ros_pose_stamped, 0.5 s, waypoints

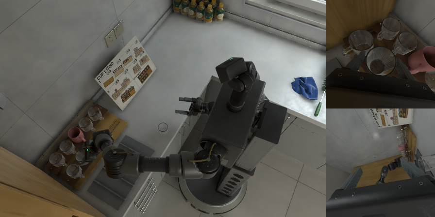R 342 -84 195, 90 39 20, 12 21 -97, 110. L 739 405 110, 61 44 -66, 58 -81 0, 84. Base. Camera 59 589 1468, 25 -42 -87, -90 -43 -5
right_pose: {position: {x: 0.3422, y: -0.0844, z: 0.1953}, orientation: {x: -0.502, y: 0.387, z: -0.378, w: 0.675}}
right_gripper: {position: 0.1100}
left_pose: {position: {x: 0.7393, y: 0.4053, z: 0.1100}, orientation: {x: -0.867, y: -0.278, z: -0.393, w: 0.129}}
left_gripper: {position: 0.0840}
base: {forward: 0.0000, left: 0.0000, turn_left: 0.000}

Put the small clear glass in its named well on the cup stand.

right_pose: {position: {x: 0.3421, y: -0.0846, z: 0.1954}, orientation: {x: -0.502, y: 0.387, z: -0.378, w: 0.675}}
left_pose: {position: {x: 0.7221, y: 0.3930, z: 0.1328}, orientation: {x: -0.866, y: -0.278, z: -0.394, w: 0.129}}
base: {forward: 0.0000, left: 0.0000, turn_left: 0.001}
